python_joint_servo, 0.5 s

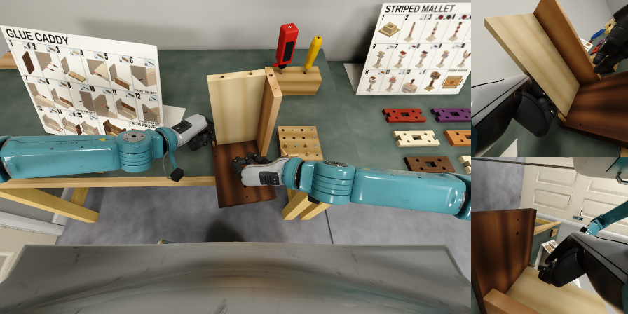R joints 45 48 -85 129 3 -27 -24, 372 -24 896, 79 30 -53, -35 94 0, 8, tips 15 30 124, 15 63 126, 7 44 74. L joints 64 49 -99 115 -11 -31 88, 453 72 866, 25 -35 -90, -75 52 -41, 0, tips 21 -44 80, 17 -48 125, 6 -43 74. Torso joints 328. Base. Head 0 62. Camera 125 0 1365, 47 0 -88, 0 -100 0
right.servo_j([0.793, 0.844, -1.487, 2.251, 0.054, -0.475, -0.427])
right.gripper.move(0.008)
right.move_thumb(0.015, 0.030, 0.124)
right.move_index(0.015, 0.063, 0.126)
right.move_middle(0.007, 0.044, 0.074)
left.servo_j([1.111, 0.847, -1.721, 2.008, -0.195, -0.537, 1.538])
left.gripper.move(0.000)
left.move_thumb(0.021, -0.044, 0.080)
left.move_index(0.017, -0.048, 0.125)
left.move_middle(0.006, -0.043, 0.074)
torso.move(0.328)
base.move(0.000, 0.000, 0.000)
head.move(-0.001, 1.081)

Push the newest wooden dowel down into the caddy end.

right.move_thumb(0.014, 0.030, 0.125)
right.move_index(0.015, 0.064, 0.125)
left.servo_j([1.113, 0.826, -1.726, 1.994, -0.176, -0.553, 1.530])
left.move_thumb(0.021, -0.045, 0.080)
left.move_middle(0.006, -0.044, 0.074)
